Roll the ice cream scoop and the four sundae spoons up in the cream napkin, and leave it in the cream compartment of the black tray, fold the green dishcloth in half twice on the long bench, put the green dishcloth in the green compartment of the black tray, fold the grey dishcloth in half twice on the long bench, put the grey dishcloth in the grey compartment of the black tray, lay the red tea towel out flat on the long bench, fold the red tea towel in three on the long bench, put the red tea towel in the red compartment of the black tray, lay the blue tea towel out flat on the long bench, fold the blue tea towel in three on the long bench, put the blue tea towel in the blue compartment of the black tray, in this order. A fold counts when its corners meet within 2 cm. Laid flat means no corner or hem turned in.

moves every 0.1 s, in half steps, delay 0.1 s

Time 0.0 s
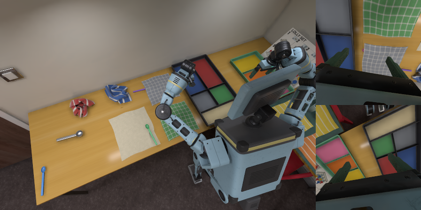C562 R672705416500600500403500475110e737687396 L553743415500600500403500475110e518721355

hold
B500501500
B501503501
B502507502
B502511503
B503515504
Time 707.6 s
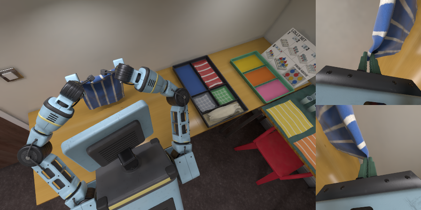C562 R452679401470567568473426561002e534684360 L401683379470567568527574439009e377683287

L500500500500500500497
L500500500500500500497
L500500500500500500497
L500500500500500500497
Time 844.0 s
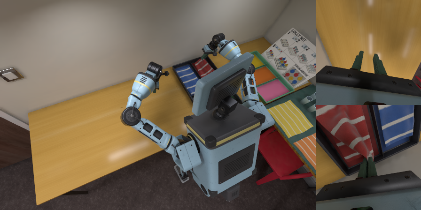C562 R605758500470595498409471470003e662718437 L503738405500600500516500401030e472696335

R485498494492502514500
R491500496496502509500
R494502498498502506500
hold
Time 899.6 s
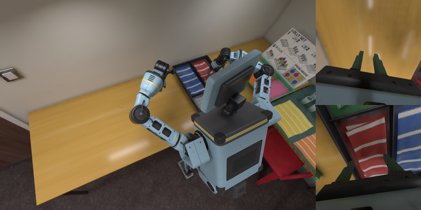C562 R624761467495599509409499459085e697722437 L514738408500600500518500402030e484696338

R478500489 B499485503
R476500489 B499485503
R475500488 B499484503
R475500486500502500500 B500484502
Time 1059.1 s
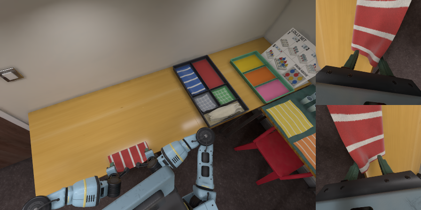C562 R495776305477583551466444576053e572709313 L442775282477583551534556424050e388697234

L501498498
hold
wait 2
R501498498 L503498499
R501496496500500500493 L504496495500500500493
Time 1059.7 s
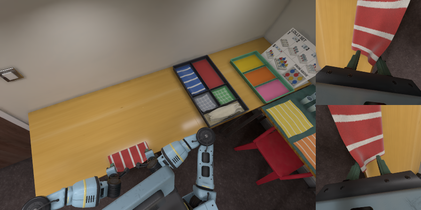C562 R495775304477583551466444576046e572708313 L442775281477583551534556424045e387697233

R503492493 L505494493
R504490491500500500497 L504494491499500502491
R503492493 L503494493
R501496496 L502496494e505490498
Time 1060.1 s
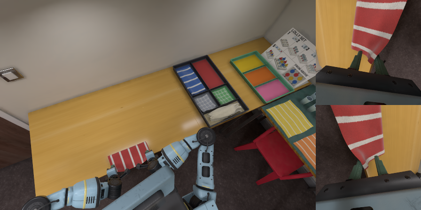C562 R495773303477583551466444576036e572707313 L443774280476583551533556424036e388696233

L501498496
L501498498
hold
hold
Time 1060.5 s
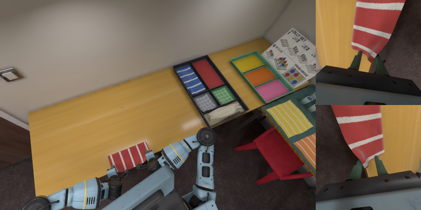C562 R496773302477583551466444576036e572707313 L443773279476583551533556424036e389694233

R503502499500500500495 L501502498501500498495
R503504499500500500492 L501504498499500497492
R501504498500500500492 L501504498498500499492
R501506498500500500492 L501504498500500500493
R501506496 L501506496
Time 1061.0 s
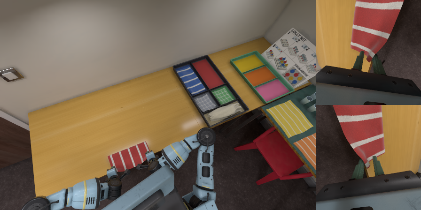C562 R496773302477583551466444576026e572708313 L443773279477583551534556424026e388695233

R501506498500500500495e494496500 L499506497500500500494
R501504498 L500504500
R501504498500500500495 L500504500500500500496
R501506498 L501508498
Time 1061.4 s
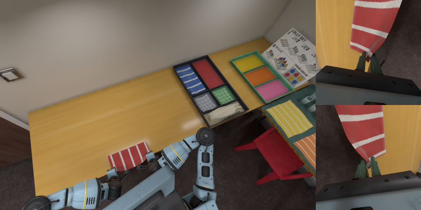C562 R496774302477583551466444576015e571707313 L444774278477583551534556424015e389695234

R500504500502500501497 L501504498500500500497
R501504498 L501506498
R501504496500500500497 L501506498500500500497
R501504496 L501506496
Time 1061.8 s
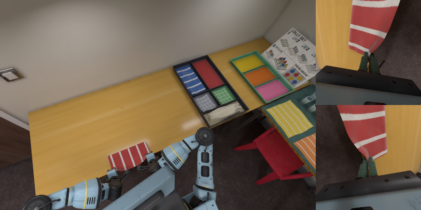C562 R496776301477583551466444575005e571708313 L444776278477583551534556424006e389696234

R501504498
R501504498 L500502500
R500502500 L500500500500500500497
L500500500
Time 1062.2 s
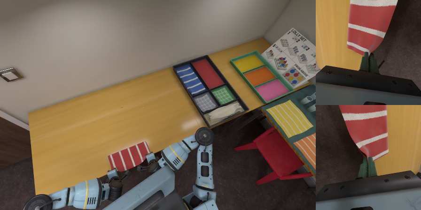C562 R496776301477583551466444576003e570709314 L444777278477583551534556424003e389696235

hold
hold
R499492504498500499500 L497494503498498499500
R500482506495500496500 L495484509494498498500
R498472510491500495500 L495472513491500496500
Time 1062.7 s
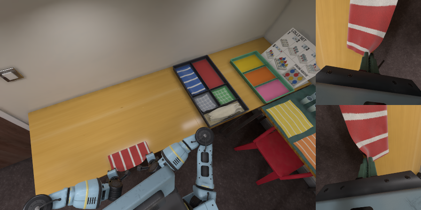C562 R496776301477583551466444576003e571709313 L444776278477583550534555424003e389696234

R495466513489500496500 L494464515489500496500
R493464519487500495500 L493460517490500494500
R493464519487500495500 L493460519490500494500
R491464518487500495500 L490462520488500493500
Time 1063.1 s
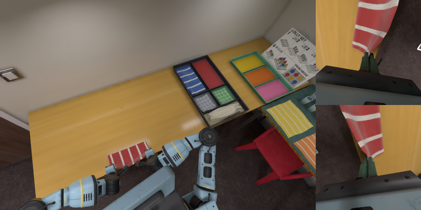C562 R495769304481588544464452580003e574704312 L442769281480588544536548420003e387692230

R491464518489500496500 L490464520487500495500
R491464518489500496500e500478494 L491464518487500495500e491508495
R491462518487500495500 L493464519489500496500
R490462520488500493500 L492464521488500493500
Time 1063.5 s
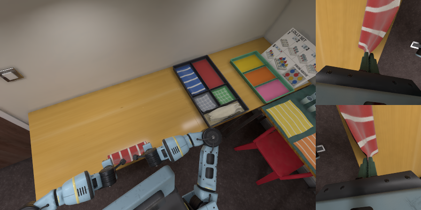C562 R494761308484592536462461584003e575700311 L441761285484592535538539416003e385691227

R489464522488500493500 L494462521487500495500
R489464522489500496500 L494462521489500496500
R492464521489500496500 L495462519489500496500
R491464518491500496500 L493462519489500496500
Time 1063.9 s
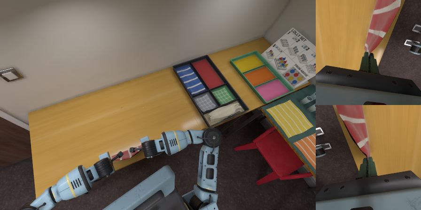C562 R491753312488596527461470587003e574698310 L439753289488596527539530413003e385690227

R491464518491500495500 L493462519491500496500
R492462521491500495500 L492464521493500497500
R493460523491500496500 L490464520493500497500
R492460521491502496500 L488462519491500496500
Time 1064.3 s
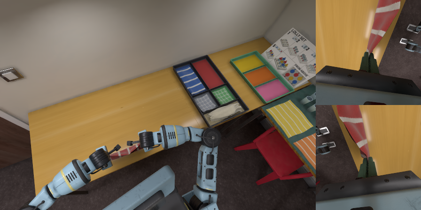C562 R489745317491598520460478589003e571695310 L437744294491598520540522411003e387689229

R491460518493502497500 L488462519491500496500
R489460517493500495500e477480493 L490464520491500496500
R488462519491500495500 L491466518493500495500e516488508
R492468516493500497500 L494472515495500496500
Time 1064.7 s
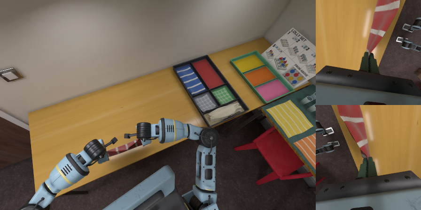C562 R487736321494599514460485590003e567692309 L435736298494599513540515410003e390688231

R496478509496500499500 L496480511494500498500
R499490504498500499500 L498490506
hold
hold
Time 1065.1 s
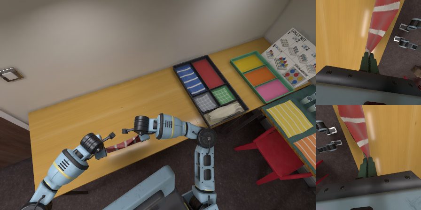C562 R486731323496599510460489591003e564690308 L434732300496599509541510409003e393686232

R500500500
hold
hold
hold
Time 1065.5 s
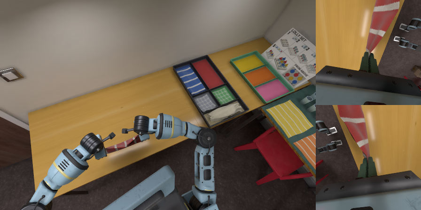C562 R486731323496599510460489591003e564690308 L434731300496599510541511409003e393686232

hold
hold
hold
hold
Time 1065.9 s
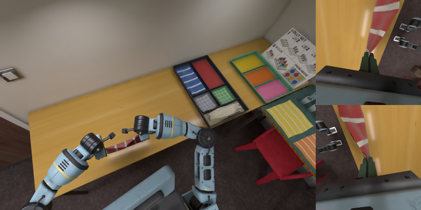C562 R486731323496599510460489591003e564690308 L434731300496599510541511409003e393686232

B501498500
B502496501
B504492501
B506488501
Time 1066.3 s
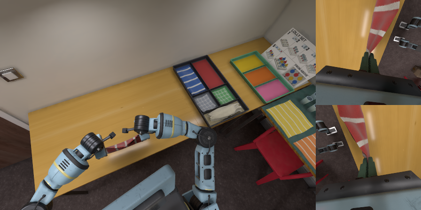C562 R487731324496599510460489591003e564690309 L435731301496599510541511409003e393686233

B507485501
B508482502
B509479503
B511476503
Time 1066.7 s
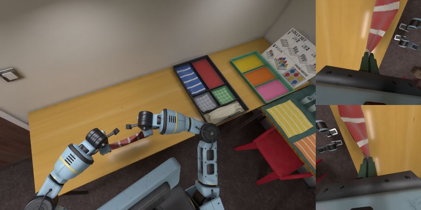C562 R491731330496599510459489591003e568690314 L439731306496599510541511410003e397686237

B512473503
B513471503
B514469504
B516467504
